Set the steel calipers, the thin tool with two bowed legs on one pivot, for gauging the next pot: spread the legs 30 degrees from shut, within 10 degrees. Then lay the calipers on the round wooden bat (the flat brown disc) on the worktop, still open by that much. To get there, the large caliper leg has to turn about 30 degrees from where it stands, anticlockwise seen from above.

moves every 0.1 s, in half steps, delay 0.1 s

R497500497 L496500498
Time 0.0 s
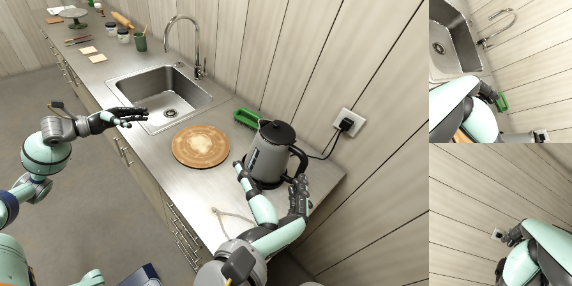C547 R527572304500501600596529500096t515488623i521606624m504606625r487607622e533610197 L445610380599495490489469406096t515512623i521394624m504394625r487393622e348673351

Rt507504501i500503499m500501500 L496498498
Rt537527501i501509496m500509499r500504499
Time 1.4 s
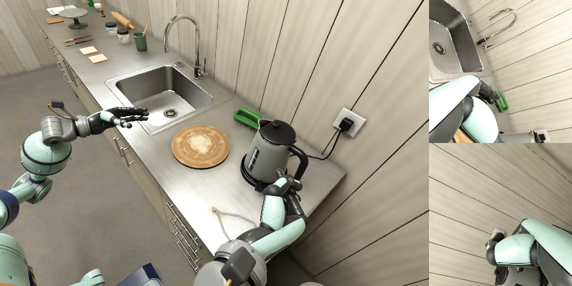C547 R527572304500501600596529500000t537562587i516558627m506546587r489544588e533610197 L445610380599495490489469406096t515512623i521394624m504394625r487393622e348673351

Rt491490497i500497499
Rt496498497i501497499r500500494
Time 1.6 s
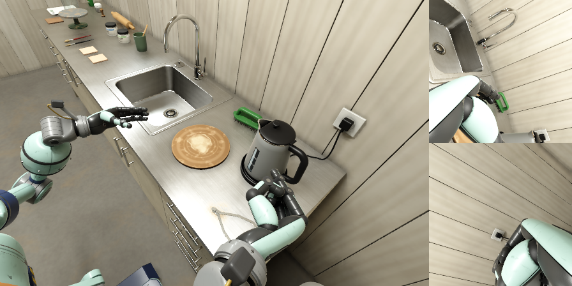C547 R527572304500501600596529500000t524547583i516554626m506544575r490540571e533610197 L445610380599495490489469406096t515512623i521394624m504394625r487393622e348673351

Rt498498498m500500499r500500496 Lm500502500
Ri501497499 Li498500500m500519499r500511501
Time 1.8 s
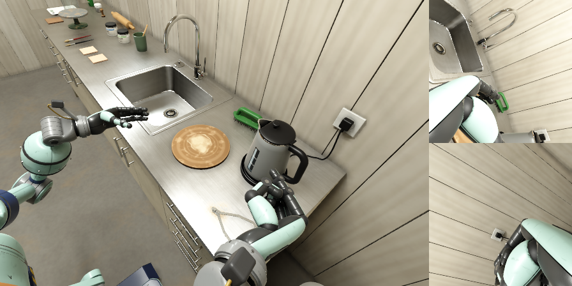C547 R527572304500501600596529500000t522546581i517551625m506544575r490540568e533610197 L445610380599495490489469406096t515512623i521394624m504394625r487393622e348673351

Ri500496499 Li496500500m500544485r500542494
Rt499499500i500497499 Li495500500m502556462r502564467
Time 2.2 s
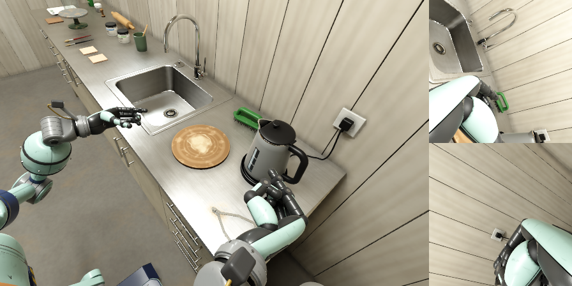C547 R527572304500501600596529500000t521544580i517547624m506544574r490540566e533610197 L445610380599495490489469406076t515512623i517395624m505447601r488448604e348673351

Lr501503475
Lm500502493r500500492
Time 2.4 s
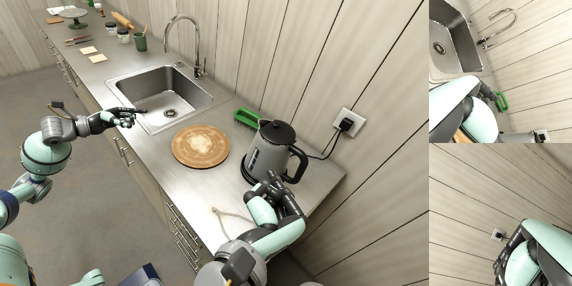C547 R527572304500501600596529500000t521544580i518546624m506544574r490540566e533610197 L445610380599495490489469406071t515512623i516396624m506456582r490460575e348673351

Li499500500m500500495r500500496
R498504499497498497500 L502502494504502502500t500497501i499504501
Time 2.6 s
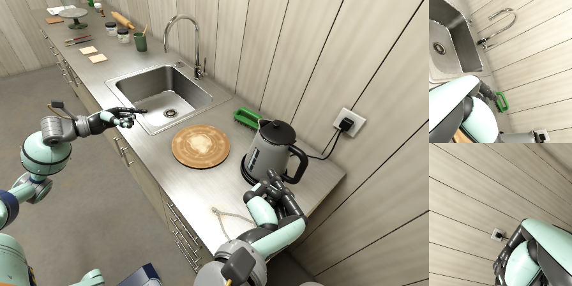C547 R527572304500501600596529500000t521544580i518545624m506544574r490540566e533610197 L445610380599495490489469406072t515512623i516395624m506457577r490460568e348673351

R501514503495494491500 L512508488508508506500t500493501i500507501
R504530506491490485500 L524518480514512513500t500490501i500510501
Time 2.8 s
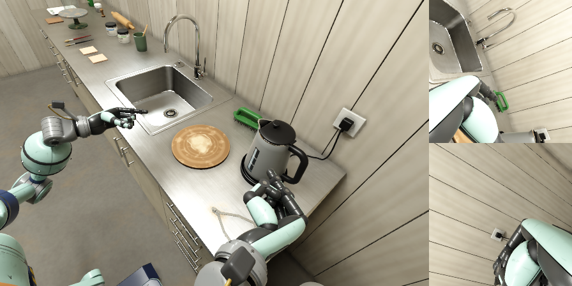C547 R527573304499503600596527500000t521544580i518545624m506544574r490540566e533610196 L446611380599496489488471405069t515511623i515397625m506456574r490460566e348673351

R507544509485488478500 L536524472519518517500t500489500i500510500
R509554510483486475500 L546530465522522520500t500491499i500510496
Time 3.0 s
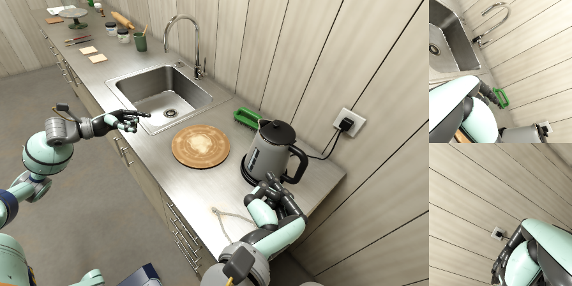C547 R528576305496505600597524503000t521544580i518545624m506544574r490540566e533612194 L448612378599500485486474405061t515506624i515402625m506456574r490460566e347672351

R509556510483484475500 L549532462524522521500t500491495i500510491
R510556511483484475500 L552532461524522521500t500489488i500510486
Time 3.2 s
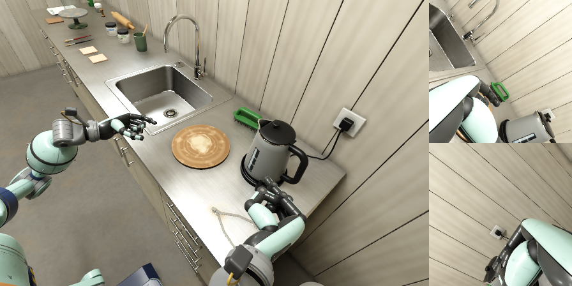C547 R529583307491514599599513507000t521544580i518545624m506544574r490540566e532614192 L455617373596511476478481404049t515498624i515411623m506456574r490460566e347670353

R512558512483484475500 L552532460524522521500t501488484i501509486
R512560514483484475500 L553532458525522522500t500490487i501509491
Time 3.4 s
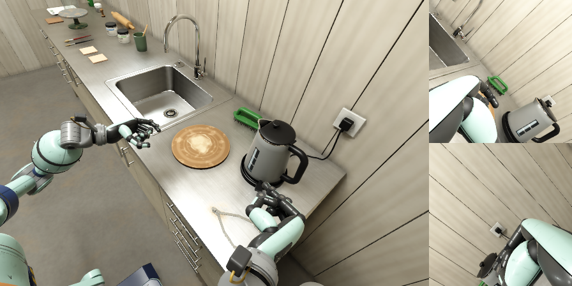C547 R530589308487521597599505513000t521544580i518545624m506544574r490540566e532616189 L461621369593521470472488405038t516490617i515419614m506456574r490460566e348667356

R510560513483484475500 L555532458525522522500t500491492i501510496
R512560514483484475500 L556532457524522521500t500491497i500503499
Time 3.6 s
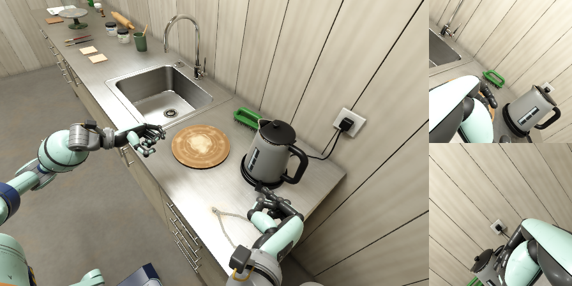C547 R531596309483529594598497518000t521544580i518545624m506544574r490540566e531618187 L466625365588531465465494406029t516484608i516424608m506456574r490460566e351665359

R512560514483486475500 L556532457524522521500t501496499i501504500
R512560514483486475500 L557532455524522521500t501497500i501503500
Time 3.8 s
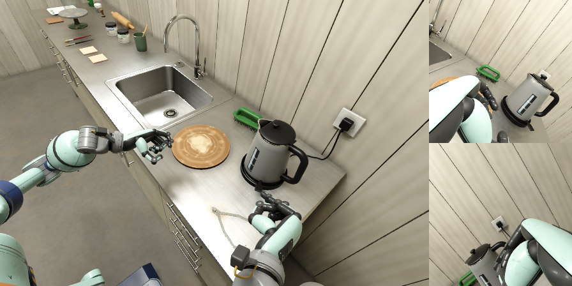C547 R533603311481536591596490524000t521544580i518545624m506544574r490540566e531620185 L472629360583541462458499409022t516479606i517427608m506456574r490460566e356663362

R510560513483484473500 L558532456524522521500i500503500
R512560514483484475500 L557532455524522521500i500502500
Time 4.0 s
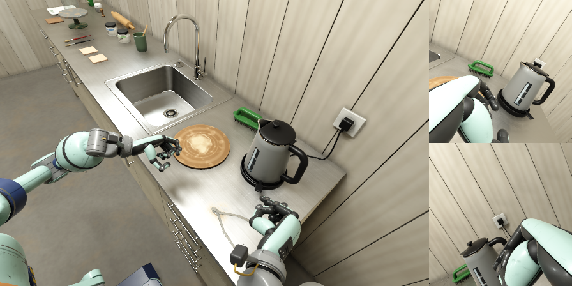C547 R534610312480544587594482530000t521544580i518545624m506544574r490540566e531621185 L478633356576550459451503413020t517478606i517430608m506456574r490460566e363662364

R510560513483484475500e503504519 L556532457524522521500t500501500
R509558515483484475500e505500519 L556532457524520521500t500499499i501503499m500500499r500500499
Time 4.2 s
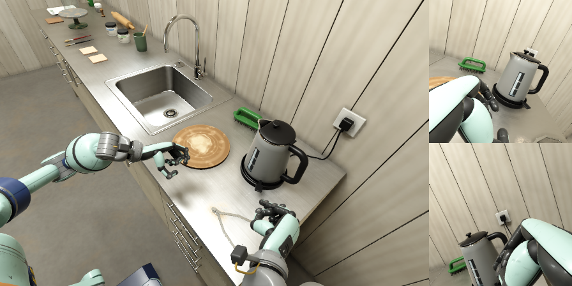C547 R536617314479552583590476537000t521544580i518545624m506544574r490540566e531622185 L484637352569560458444506417019t517477606i517430608m506456574r490460566e370661365

R507556514483484475500 L553532458524520521500t500499500i500501500m501500500
R505556513483484475500 L553532458525522522500i500501500m501500500
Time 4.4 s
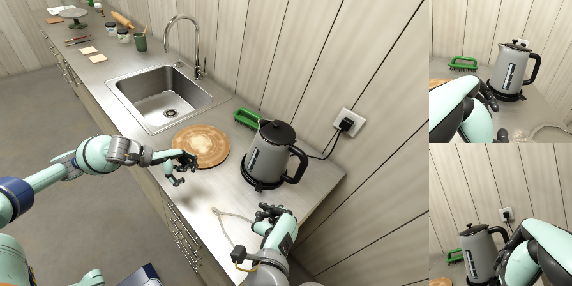C547 R537622315479557580586472542000t521544580i518545624m506544574r490540566e531622185 L489640348563566459439508421019t517477606i517431607m506456574r490460566e378659366

R505554513481486474500 L552530460524522521500i499499501m500500501
R505554513481486474500 L550530461524522521500r500500501
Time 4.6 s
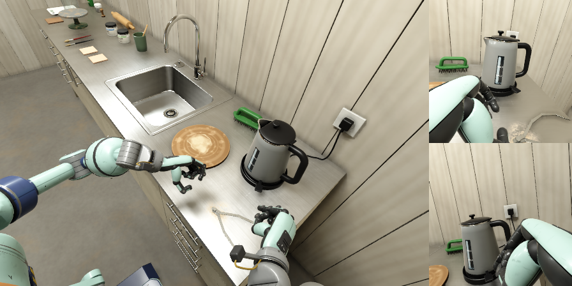C547 R537628316480564574581468549000t521544580i518545624m506544574r490540566e531622186 L494644344554574460433510427017t517476606i517432607m507456574r490460565e386658366

R503552514483484475500 L546530463524522521500i500499500
R502550512483484475500 L544528464524522521500
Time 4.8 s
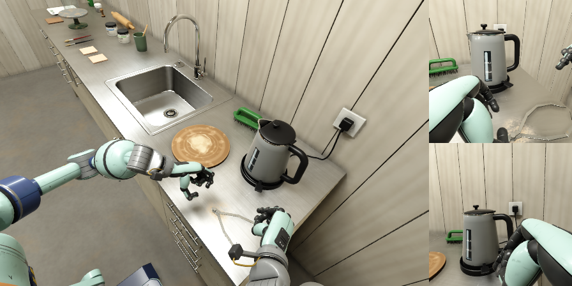C547 R538634318483571569575464556000t521544580i518545624m506544574r490540566e531622188 L499648340545581463426510433017t517476606i517431608m506456574r490460566e393656365

R500548511483484475500 L541526465524520521500
R498546510483484475500 L538526468524520521500e564468488
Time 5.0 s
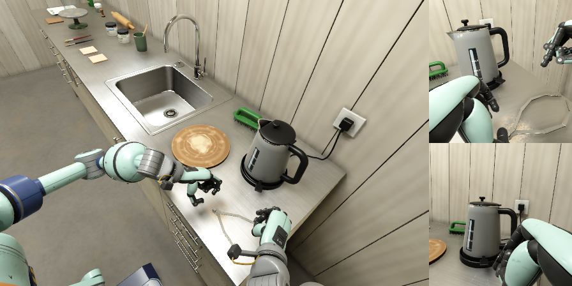C547 R539641319486578561566461564000t521544580i518545624m506544574r490540566e532622189 L505652336533589468419509442017t517476606i517431608m506456575r490460566e400653365

R498544510483484475500 L534526471524522521500
R493542510483484473500 L531522474524522519500
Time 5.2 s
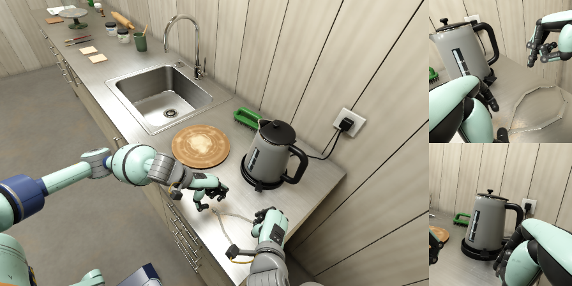C547 R540645320489581557560460569000t521544580i518545624m506544574r490540566e532621191 L508655334526593472416508447018t517476606i517431608m506456575r490460566e407650363

R492540509483486473500 L527522477524522519500
R491536507483486475500 L524520480525522522500
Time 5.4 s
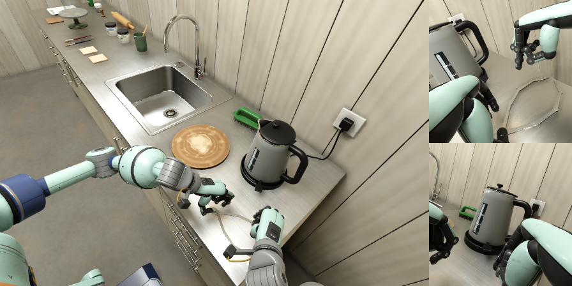C547 R539651321495586550550459576000t521544580i518545624m506544574r490540566e532621194 L512658331515597481410505456018t517476606i517431608m506456575r490460566e412647362

R488532508483484475500 L519518482524520521500
R487526505484486478500 L513514486521518518500
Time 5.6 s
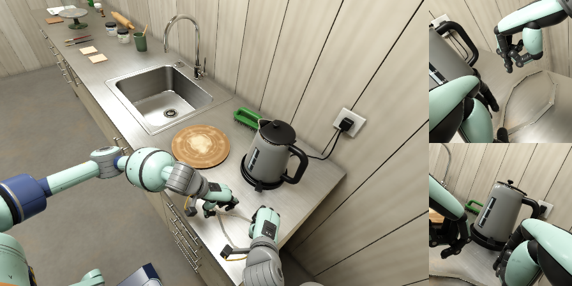C547 R539655322500590544542460581000t521544580i518545624m506544574r490540566e533621196 L514661330505599489407501464018t517476606i517431608m506456575r490460566e418644360

R488518503486490481500 L508512492518516514500
R488510502492494488500 L502506496511510509500
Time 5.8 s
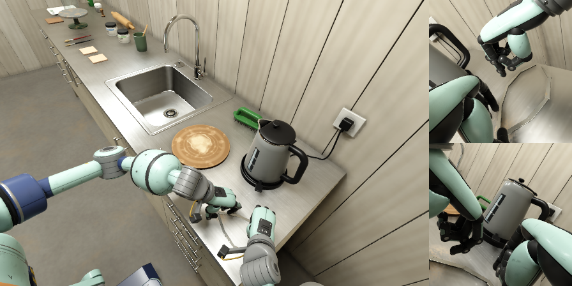C547 R538658322505592539535461585000t521544580i518545624m506544574r490540566e533620198 L515662329499600495405497470018t517476606i517431608m506456575r490460566e422641358

R492504499495496496500
hold
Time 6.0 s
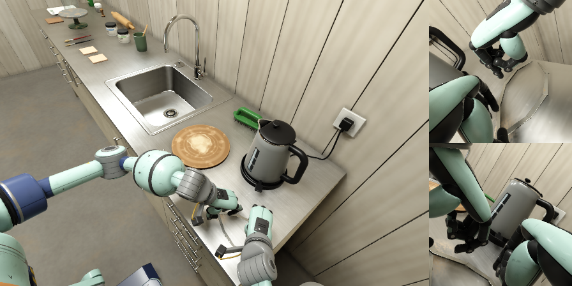C547 R538659323508593537532462587000t521544580i518545624m506544574r490540566e533619200 L515663329496600499404495473018t517476606i517431608m506456575r490460566e424640358

R498498499500500500500 L499498497500500500500
hold
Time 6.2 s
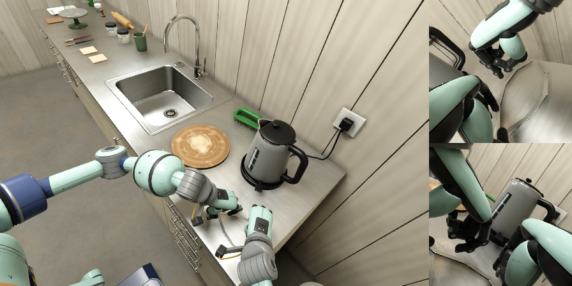C547 R538659322508593537532463587000t521544580i518545624m506544574r490540566e533619200 L515663329496600499404495473018t517476606i517431608m506456575r490460566e424640357

hold
R496512489 L498512495500498500500
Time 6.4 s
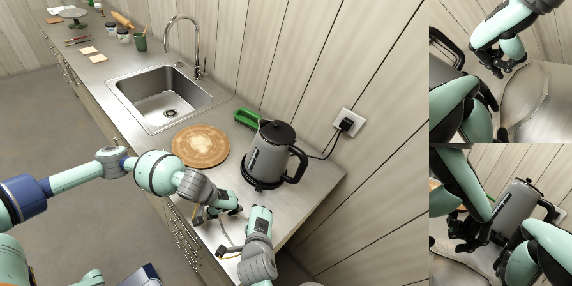C547 R538659323508593537532463587000t521544580i518545624m506544574r490540566e533619200 L516663329495600499404495473018t517476606i517431608m506456575r490460566e424640357

R497534477 L499534487500494500500
R497544477 L498544484500492500500
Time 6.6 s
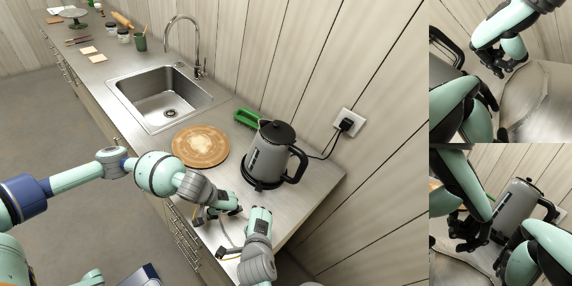C547 R538661322508593537532463587000t521544580i518545624m506544574r490540566e533619199 L516665329495600499404495472018t517476606i517431608m506456575r490460566e424640357

R497538486 L498534488
R495526496 L499524497
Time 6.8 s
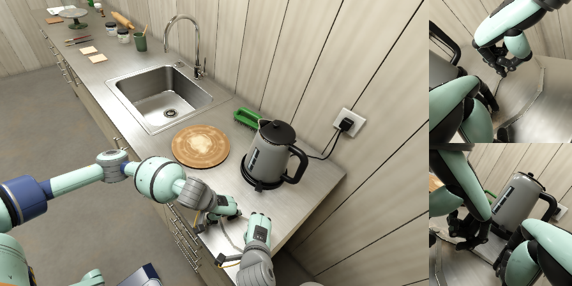C547 R538665319508593537532463587000t521544580i518545624m506544574r490540566e533622197 L516670327495600499405495469018t517476606i517431608m506456575r490460566e424643356

R496520498 L498520499
R496514498 L496514498
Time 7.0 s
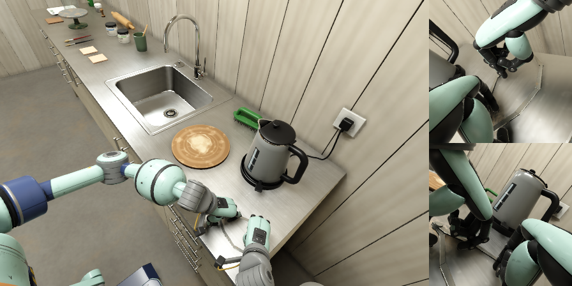C547 R538668319508593537532463587000t521544580i518545624m506544574r490540566e533624197 L516672327495600499405495469018t517476606i517431608m506456575r490460566e424645356

hold
R498500499
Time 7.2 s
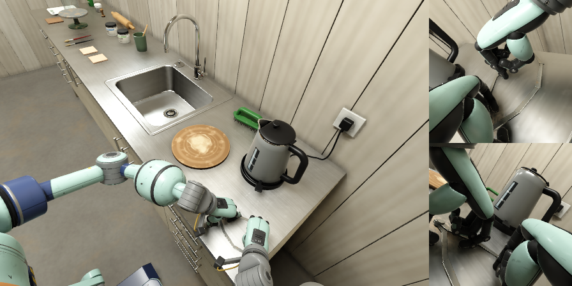C547 R538669319508593537532463587000t521544580i518545624m506544574r490540566e532625197 L516673327496600499405496469017t517476606i517431607m506456575r490460566e423645356

L497506497
Li500499502
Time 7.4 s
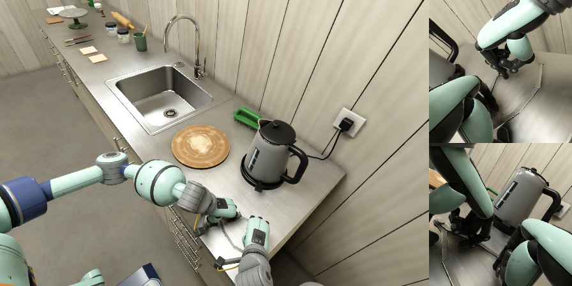C547 R538669319508593537532463587000t521544580i518545624m506544574r490540566e532625197 L516673327496600499405496469017t517476606i517431606m506456575r490460566e423645356

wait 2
R495498496
Li499499503
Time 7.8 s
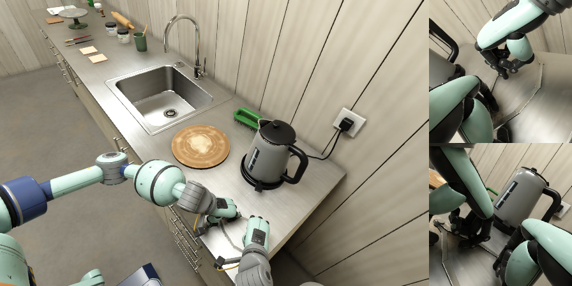C547 R538669319508593537532463587000t521544580i518545624m506544574r490540566e532625197 L516673327496600499405496469017t517476606i517431607m506456575r490460566e423645356

hold
hold
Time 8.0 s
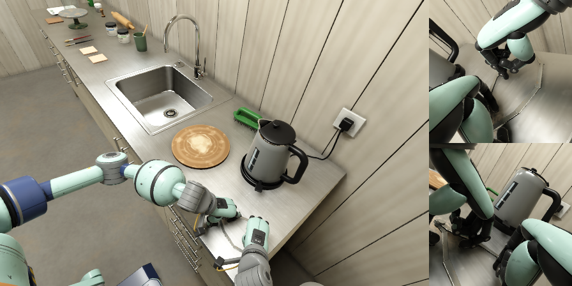C547 R537669319508593537532463587000t521544580i518545624m506544574r490540566e532625197 L516673327496600499405496469017t517476606i517431607m506456575r490460566e423645356

hold
R498504499 Li499498502
R498508499
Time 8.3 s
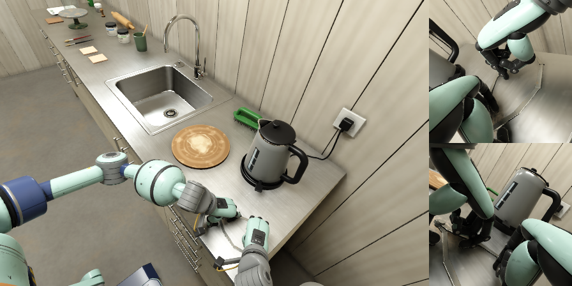C547 R537669319508593537532463587000t521544580i518545624m506544574r490540566e532625197 L516672327497600499405496469017t517476606i517431607m506456575r490460566e423645356

R496508498
Li499497503
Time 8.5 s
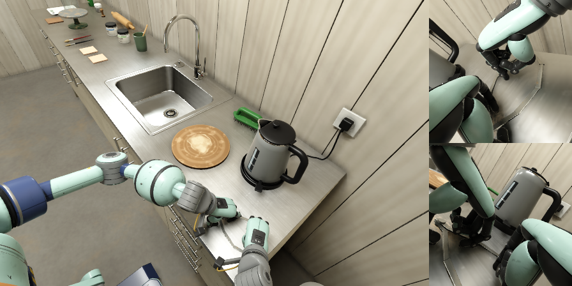C547 R537670319508593537532463587000t521544580i518545624m506544574r490540566e532625197 L516672327496600499405496469017t517476606i517431607m506456575r490460566e423645356

hold
Ri500503501
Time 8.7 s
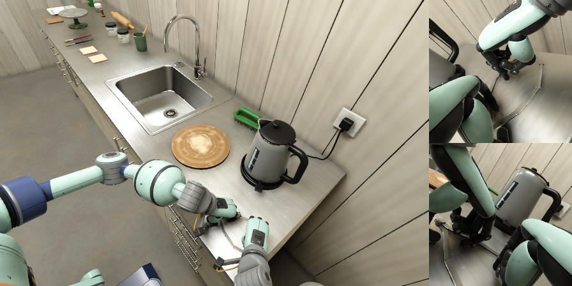C547 R537670319508593537532462587000t521544580i518546624m506544574r490540566e532625197 L516672327496600499405496469017t517476606i517431607m506456575r490460566e423645356

hold
R498502499 L496504498
Ri499503501 L496502498t500498500i500501501
R498500499i499504501 Lt501495500i501505500
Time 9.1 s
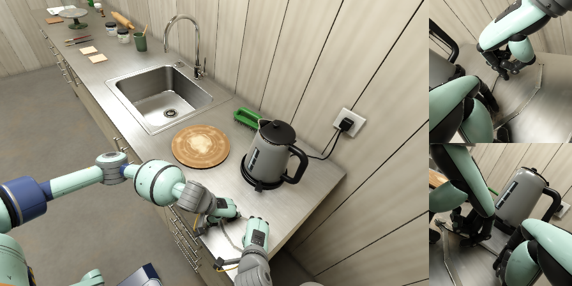C547 R537670319508593537532463587000t521544580i518546624m506544574r490540566e532625197 L516672327496600499405496469018t517476606i517431608m506456575r490460566e423645356

Li501506500
Ri499504501
